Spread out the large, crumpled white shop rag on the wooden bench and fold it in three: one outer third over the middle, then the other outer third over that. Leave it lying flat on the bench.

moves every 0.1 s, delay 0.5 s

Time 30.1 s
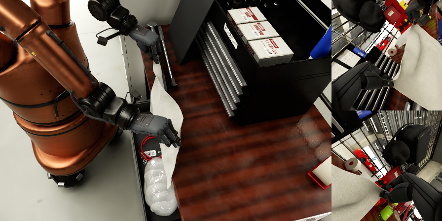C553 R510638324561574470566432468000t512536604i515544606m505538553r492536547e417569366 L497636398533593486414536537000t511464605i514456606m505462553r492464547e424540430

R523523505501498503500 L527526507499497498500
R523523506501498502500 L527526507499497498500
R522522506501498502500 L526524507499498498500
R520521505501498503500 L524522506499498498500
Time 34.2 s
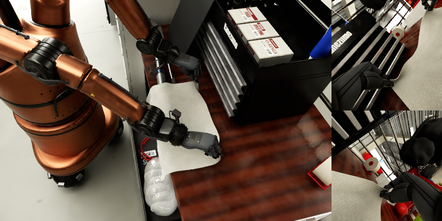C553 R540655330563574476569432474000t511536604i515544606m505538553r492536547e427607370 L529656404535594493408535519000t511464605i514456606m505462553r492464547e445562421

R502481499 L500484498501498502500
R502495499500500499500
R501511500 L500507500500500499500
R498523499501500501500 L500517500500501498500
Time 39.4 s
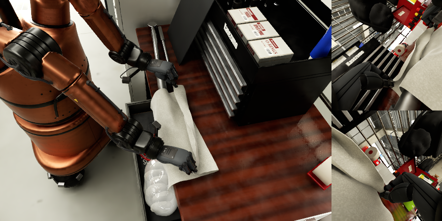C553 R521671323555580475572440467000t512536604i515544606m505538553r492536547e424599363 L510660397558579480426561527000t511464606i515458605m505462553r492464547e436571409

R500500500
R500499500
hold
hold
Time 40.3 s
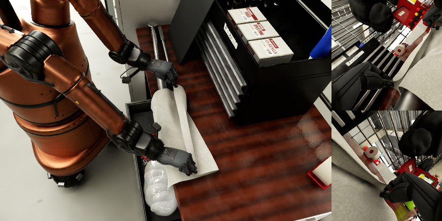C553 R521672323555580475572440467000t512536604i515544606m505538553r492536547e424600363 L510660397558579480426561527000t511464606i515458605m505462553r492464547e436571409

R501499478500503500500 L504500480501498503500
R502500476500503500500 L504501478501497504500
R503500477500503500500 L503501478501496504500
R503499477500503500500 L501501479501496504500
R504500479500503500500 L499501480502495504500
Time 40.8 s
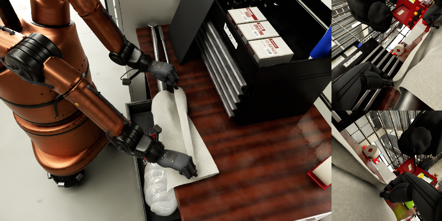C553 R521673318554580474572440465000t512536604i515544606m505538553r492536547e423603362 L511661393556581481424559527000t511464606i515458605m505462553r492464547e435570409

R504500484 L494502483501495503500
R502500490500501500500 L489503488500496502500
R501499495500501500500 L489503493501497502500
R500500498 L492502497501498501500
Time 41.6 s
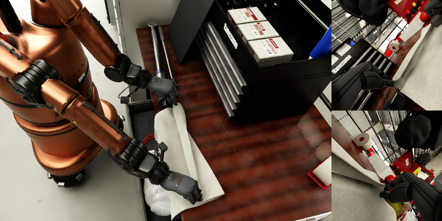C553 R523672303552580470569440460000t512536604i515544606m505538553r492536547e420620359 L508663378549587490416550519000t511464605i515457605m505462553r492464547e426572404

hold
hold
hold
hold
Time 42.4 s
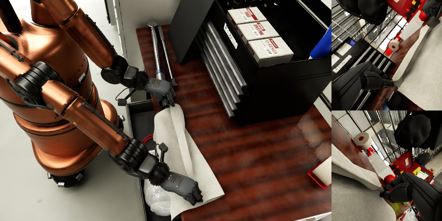C553 R523672302552580470569440460000t512536604i515544606m505538553r492536547e420621359 L507663378549587491415550518000t511464605i515457605m505462553r492464547e424572403

hold
hold
hold
hold
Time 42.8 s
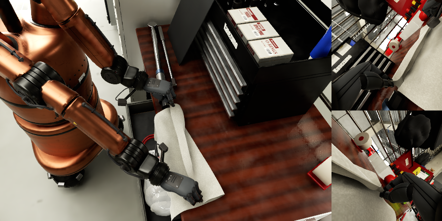C553 R523672302552580470569440460000t512536604i515544606m505538553r492536547e420621359 L507663378549587491415550518000t511464605i515457605m505462553r492464547e424572403

R500498502 L504496500500500501500
R500496503 L509492501500500502500
R500493505 L514487501500501504500
R499493507500499500500 L517484501501501505500
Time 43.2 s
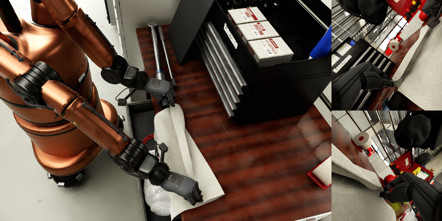C553 R523672302552580470569440460000t512536604i515544606m505538553r492536547e420621359 L507663378549587491415550518000t511464605i515457605m505462553r492464547e424572403

R499495510 L518482502501501505500
R498499512500499500500 L517482501501501504500
R498501510 L514485501501500504500
R499503506500499501500 L511488500501500503500
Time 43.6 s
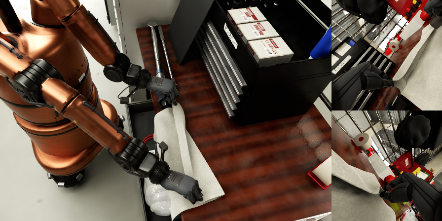C553 R523671304552580470569440460000t512536604i515544606m505538553r492536547e421616359 L511660378546588491414547519000t511464605i515457605m505462553r492464547e427570406

R499504503 L508491501500500502500
R500504501 L507493501500500502500
R500504501 L508493500500500502500
R500503501 L509492500500500502500
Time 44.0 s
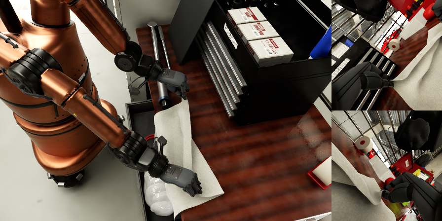C553 R523670308553580471570440461000t512536604i515544606m505538553r492536547e422609360 L518653378540591492411541520000t511464605i515457605m505462553r492464547e430565410

R501502501 L513491501501500502500
L516489501501500502500
R502500500500499500500 L517489501500500503500
R503500500 L518489501500500503500
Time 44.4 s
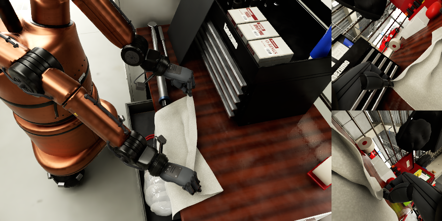C553 R523672309552580471571440462000t512536604i515544606m505538553r492536547e422610360 L521649378537593492410538521000t511464605i515457605m505462553r492464547e431564411

R502500500 L518489501501500502500
R502500501 L517488501501499502500
R502500501 L514490500
L510493500500500501500
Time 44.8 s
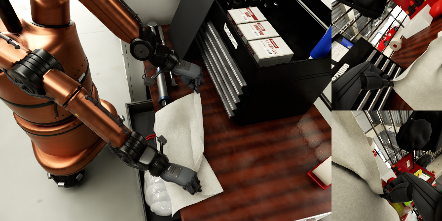C553 R523673309553580472571440462000t512536604i515544606m505538553r492536547e422612361 L528645379534594493409534521000t511464605i515457605m505462553r492464547e433564412

L505497501
hold
L500499500
hold
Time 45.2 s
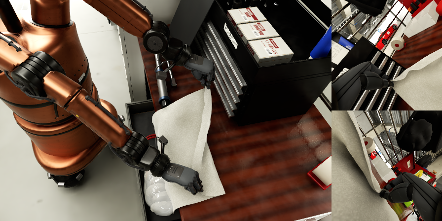C553 R524673309553580472571440463000t512536604i515544606m505538553r492536547e422614361 L535640379531595494407531521000t511464605i515457605m505462553r492464547e434568410

hold
hold
hold
hold
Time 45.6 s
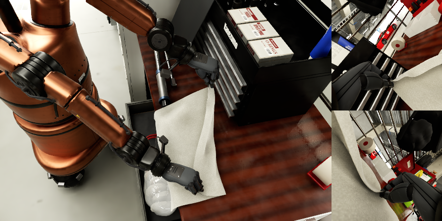C553 R525673309553580472571440463000t512536604i515544606m505538553r492536547e422614361 L536640379530595494407531521000t511464605i515457605m505462553r492464547e434569410

hold
hold
hold
hold
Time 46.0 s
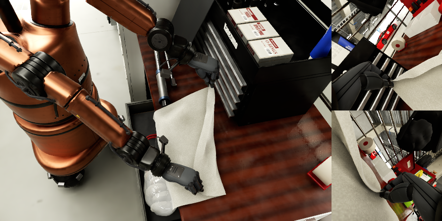C553 R525673309553580472571440463000t512536604i515544606m505538553r492536547e422614361 L536640379530595494407531521000t511464605i515457605m505462553r492464547e434569410

hold
hold
hold
hold
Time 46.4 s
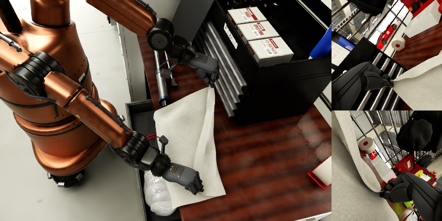C553 R525673309553580472571440463000t512536604i515544606m505538553r492536547e422614361 L536640379530595494407531521000t511464605i515457605m505462553r492464547e434569410

hold
R500500499 L500500498
R501500497 L500500497
R501500494500501500500 L500501495500501500500
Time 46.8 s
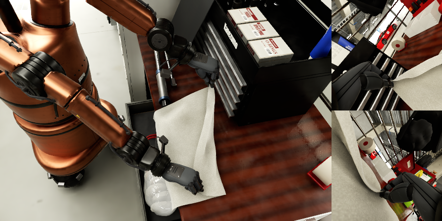C553 R525673309553580472571440463000t512536604i515544606m505538553r492536547e422614361 L536640379530595494407531521000t511464605i515457605m505462553r492464547e434569410

R500500494 L500504494
R500500496 L498511498500500499500
R500500497 L495517502500499499500
L493520504500498499500
L492521505499498498500
R500499500 L489520505499499497500
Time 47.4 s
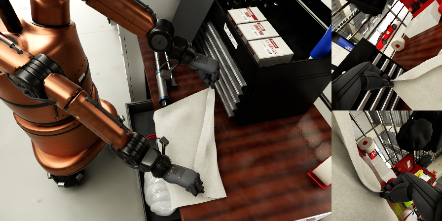C553 R525673308552580471571440462000t512536604i515544606m505538553r492536547e421617361 L536640377530595494407531522000t511464605i515457605m505462553r492464547e434571409

L486516504499499497500
R500497500 L481512502499499496500
R499495499 L477508500499499495500
R499495499 L476507501499498494500
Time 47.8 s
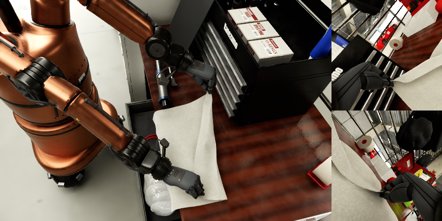C553 R525673307552580471571440462000t512536604i515544606m505538553r492536547e421618361 L534648378532595494408532520000t511464605i515457605m505462553r492464547e436572409

R499496498500501500500 L477508500500498495500
R499497496 L479510499500498495500
R498497495500501500500 L480511499499498495500
R498499494500501499500 L481511499499499496500
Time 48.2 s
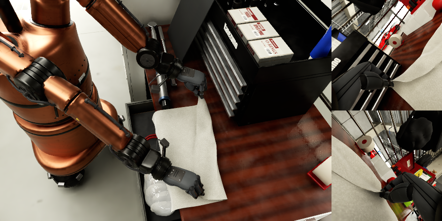C553 R525672307552580471571440462000t512536604i515544606m505538553r492536547e421617360 L528654379538592493409538518000t511464605i515457605m505462553r492464547e435570409

R498499494 L483511498500498497500
R497501495 L485511498500498498500
R498500495499501499500 L487511498500498499500
R498500497 L490509499500499499500
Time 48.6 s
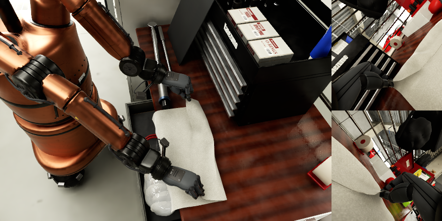C553 R524671305552580471570440461000t512536604i515544606m505538553r492536547e421616360 L518658379545589493412546515000t511464605i515458605m505462553r492464547e428572405

R498501498 L494506499500499499500
L497502500
hold
hold
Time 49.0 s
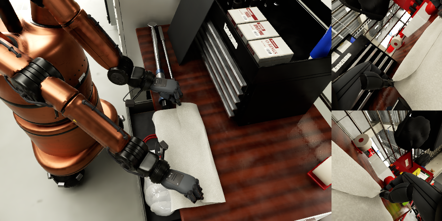C553 R523671303553580470569439461000t512536604i515544606m505538553r492536547e420618359 L511663378549587494414549512000t511464605i515458605m505462553r492464547e424576402

L500500500
hold
hold
hold
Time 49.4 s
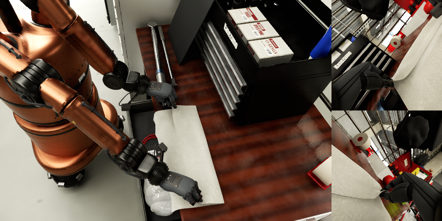C553 R523671302553579469569439461000t512536604i515544606m505538553r492536547e420618359 L509666378550587495414550511000t511464605i515458605m505462553r492464547e422577401

R500499500t502513495i502485494 L500499500t503484494i502514494
R500498499t501504498i500493497m500499503r500499503 Lt502493497i500505497m500500502r500501503
R500497499t501493500i499505499m500499507r500498506 L501498499t502506499i498492500m500501506r500501505
R501497499t502488500i499511499m500501507r500499507 L501497499t502512499i498488500m500502507r500502507
R501496499t502488500i499511499m500500503 L501496499t503513499i499488500m500501506r500501506
R500496498i499508500m500500502r500500503 L501496499t501509500m500500504
R498494498t500497500i500502500 L499496497i500497500
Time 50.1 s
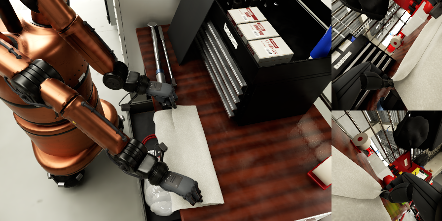C553 R523671302553579469569439461000t511536604i514545606m505537553r492535548e420618359 L509666378549587495414550511000t510465605i514457605m506462553r492464548e422577401

R495494498500501499500t500494500i500506500m500500502 L496496496t500509500i500495500
R489492498501501499500t500493500i500507500 L491494493501502498500t500510500i500493500
R484492498503502498500 L486494490502503497500t500505500i500495500
R482494499506503495500t500485500i500514500m500499501 L483497489504506494500t500509500i500490500
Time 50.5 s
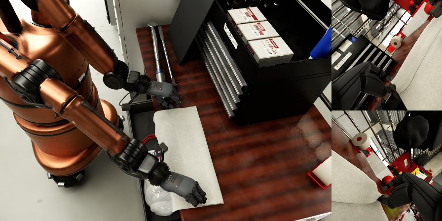C553 R523669301553579469569439461010t513524604i513556605m505537560r492534555e420618359 L509664377549587495414550511008t513475604i513445605m506463561r492466555e422576401

R481498500508505494500t500483500i500517500 L482501490507508491500
R481499500509506493500i500513500 L482504491508510489500
R483499501510507492500 L482504492509511488500
R483501501511507492500 L482505492509511488500e476520491
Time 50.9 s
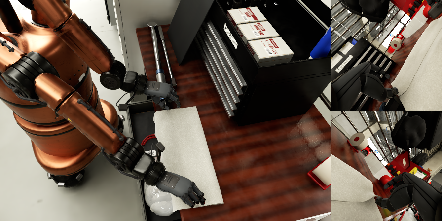C553 R518666300555578470566438457021t513516604i513563605m505537562r492534555e420606356 L505662373552585495416552515021t513485604i513438605m506463562r492466556e418575400

R482501500511507492500 L482505492509511488500e476521492
R482501500510507492500 L481505492509511489500e483517495
R483500501510507492500 L482505492509511489500e492512497
R484501501511507492500 L483506493509511488500e500510498
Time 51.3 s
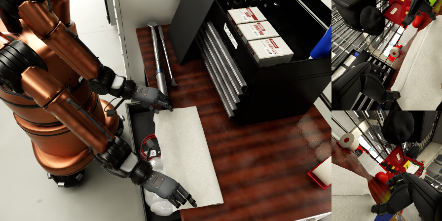C553 R511666301560576475555438445043t512501604i513578605m505536562r492534555e417598352 L498663370564577496428561532031t513491604i513431605m506463562r492466556e410581397

R485502501511507491500 L483506494509511488500e500511498
R486507499510507491500 L485508497509511489500e502513498
R489510499510507492500 L488508499509512489500e501516498
R493513499511507492500 L491509502508512488500e498520498
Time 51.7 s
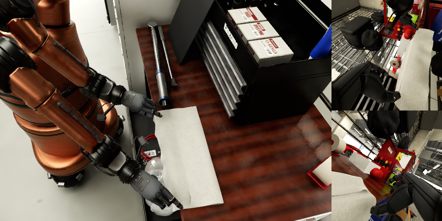C553 R504666301567572480541442430045t513500604i513578605m505536562r492534555e414594349 L490665366575565494446567552032t513491604i513431605m506463562r492466556e402588394

R494515499511507492500 L492510504508511488500e494525498
R494515498510507491500 L493510504509511488500e490526498
R495515498510507491500 L493509504509511488500
R495515498510507492500 L493510505509511489500e496523500
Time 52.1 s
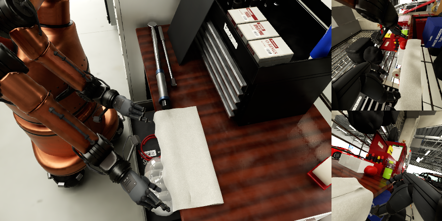C553 R498669301574565483525450417045t513500604i513578605m505536562r492534555e411594346 L484668365585552488469566568032t513491604i513431605m506463562r492466556e402594393

R494517498511507492500 L493511505509511489500e506519501
R494516498511507492500 L493511505509511488500e513513501
R495514498510507491500 L493510505509511488500e518512502
R495517499510506492500 L494511506509512489500e514513502
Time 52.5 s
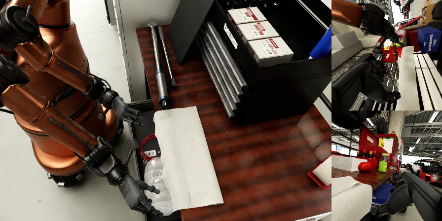C553 R496676300581556485508463407045t513500604i513578605m505536562r492534555e410601344 L481672366591536478496559581032t513491604i513431605m506463562r492466556e399605393

R496516499510507492500 L497510507508512489500e513516503
R497518500511507492500 L503511512509511488500e516521505
R499518500511507491500 L509511515509511488500e520519506
R500518501510507492500 L514512518508511489500e527518508
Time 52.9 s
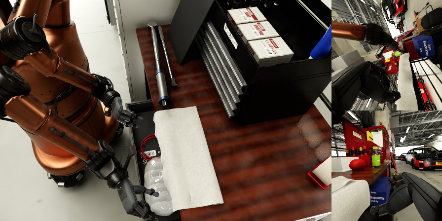C553 R493682300586549484496477403045t513500604i513578605m505536562r492534555e408608342 L478676368592525469517547587032t513491604i513431605m506463562r492466556e403611393

R501518502509506493500 L516511520507510490500e531516510
R501514502507504494500 L513508517506507492500e525511509
R501508501504503496500 L509505511504505495500e516507506
R500503500 L505502505
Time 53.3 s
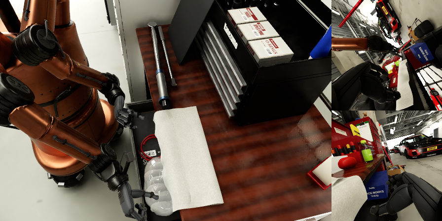C553 R493689299590540482483494402045t513500604i513578605m505536562r492534555e407616343 L479681372589514456539530587032t513491604i513431605m506463562r492466556e410619395

R500501501
R500499500500500500500 L500499500500500500500
hold
hold
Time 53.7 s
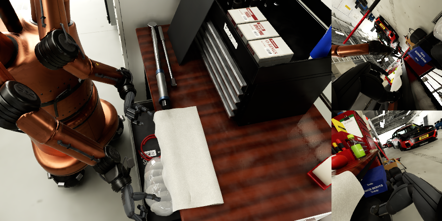C553 R493695300592534480476506403045t513500604i513578605m505536562r492534555e407624345 L485685379584507446552517584032t513491604i513431605m506463562r492466556e421625399

hold
L503500499t500496500i500503500
L506500497t500491500i500508500m500500498r500500498e509496502
L508500495t500496500i500503500m499500500r500500499e511493502
L508500492t500492499i500507499m500500499r500500499e510494502
L506500490t499500500i499500500m500500501r500500501e507494501
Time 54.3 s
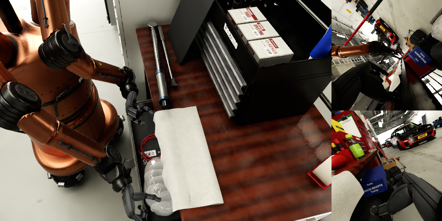C553 R493696300592534479476506403045t513500604i513578605m505536562r492534555e407624345 L485685379584507446553517583031t513491604i513431605m506463562r492466556e421625399

L505499488t500501500i500499500e507494501
L503500489e507493501
L502500492e506494501
L501499495
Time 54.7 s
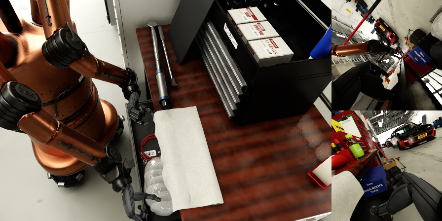C553 R493696300592534479476506403045t513500604i513578605m505536562r492534555e407624345 L488685377584507446552517583022t513484604i513437605m505463561r492466554e425623400

hold
L500500500
hold
hold
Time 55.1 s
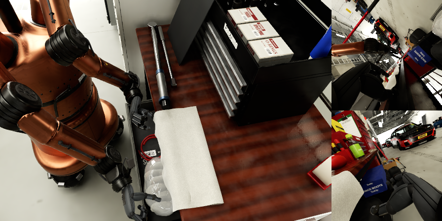C553 R493696300592534479476506403045t513500604i513578605m505536562r492534555e407624345 L490685372584507446552517584023t513485604i513436605m505463562r492466555e428621400

hold
L500499499t500498500i500501500
L500499498t500494500i500506500m500500499r500500499e505495501
L498498498t500495500i500504500m500500501r500501500
L497497499t500496500i500504500r500500501
L497497500t500497500i500504500m500500501r500500501
L497497501t500497500
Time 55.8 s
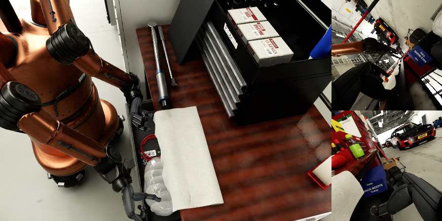C553 R493696300592534479476506403045t513500604i513578605m505536562r492534555e407624345 L490685371584507446553517583022t513484604i513436605m505463562r492466555e428620400

L497498501t500496500i500504500
L498499501t500496500i500504500
L499499502t500496500i500504500
L501500503t500496500i500504500
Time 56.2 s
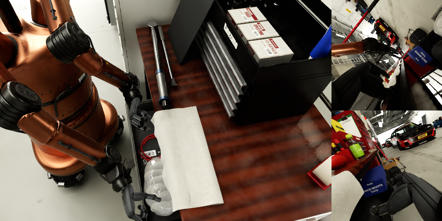C553 R493696300592534479476506403045t513500604i513578605m505536562r492534555e407624345 L489684371584507446553517583015t513480604i513441605m505463563r492466556e429619400

L502500503t500496500i500504500
L501500503t499496500i500504500
L501500503t499496500i500504500
Lt500496500i501505500
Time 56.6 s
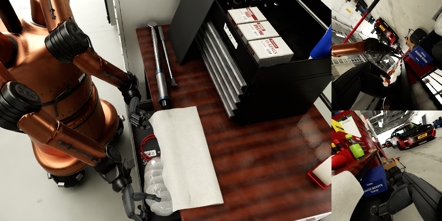C553 R493696300592534479476506403045t513500604i513578605m505536562r492534555e407624345 L488683372584507446552517583007t513475604i513447605m505463563r492466556e429618400

L501500501t500496500i500505500
Lt500496500i500505500
Lt500496500i501505499
Lt500495500i501506499
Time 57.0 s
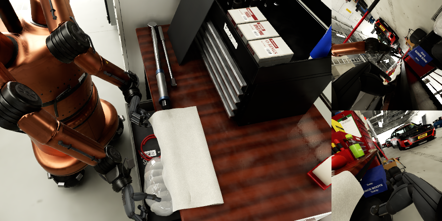C553 R493696300592534479476506403045t513500604i513578605m505536562r492534555e407624345 L489684373584507446553517583001t512471604i513451605m505463563r492466556e429619400

Lt500493499i501506498
Lt500492499
Lt501493498i501505498
Lt501489496i502510497m500500498r500500498
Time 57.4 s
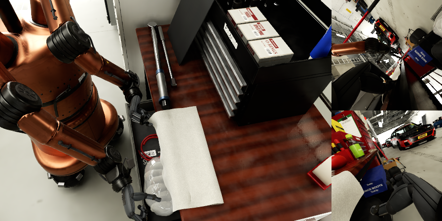C553 R493696300592534479476506403045t513500604i513578605m505536562r492534555e407624345 L489684373584507446553517583000t512468605i514455606m505463563r492466556e430619400

Lt502484494i503515494m500500497
Lt502484494i503516494r500500497
Li500516493m500500497
Li496511495r500500498
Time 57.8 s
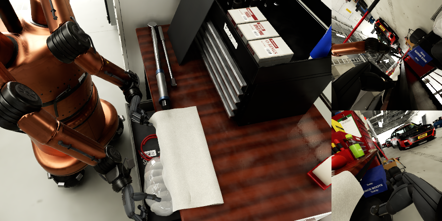C553 R493696300592534479476506403045t513500604i513578605m505536562r492534555e407624345 L489684373584507446552517583000t512466606i514454606m505463563r492466556e430619400

Lm500500497r500500498
Lr500500498
Li499511495m500500497r500500498
Lr500500498
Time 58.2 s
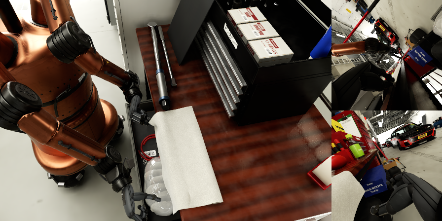C553 R493696300592534479476506403045t513500604i513578605m505536562r492534555e407624345 L489684373584507446552517583000t510460603i521461604m505463559r492466553e430619400

Lm500500498r500499498
Lm500500498r500499498
Lm500500498
Lm500500498r500499499
